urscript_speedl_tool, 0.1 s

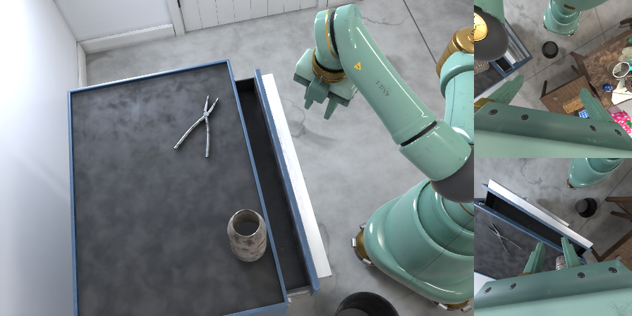R 120 742 477, -5 100 -1, 83 4 -55, 34. L 407 597 153, 0 100 0, 83 0 -55, 110. Camera 1946, -5 89 45, 100 6 0

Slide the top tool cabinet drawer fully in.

speedl(in_tool([0.058, 0.025, 0.218, 0.08, -0.03, 0.00]), a=5) # right
rq_move(210) # right
speedl(in_tool([0.000, 0.000, 0.000, 0.00, 0.00, 0.00]), a=5) # left
rq_move(0) # left
